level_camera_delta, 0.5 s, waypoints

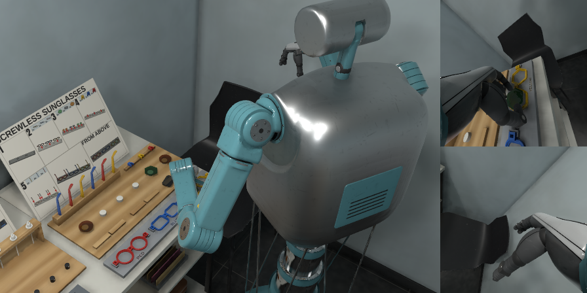R 313 955 1547, 0 100 0, -45 0 89, 96, tips 15 -12 123, 21 106 124, 4 106 125. L -15 1238 1211, 3 100 2, -7 2 -100, 23, tips 16 -20 107, 16 -73 108, 6 -44 65. Base. Camera 1264, 4 65 76, 100 -7 0

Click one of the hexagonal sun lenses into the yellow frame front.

R500500500 L500510501500500499485t500496499i501504499m500500500 B500500500
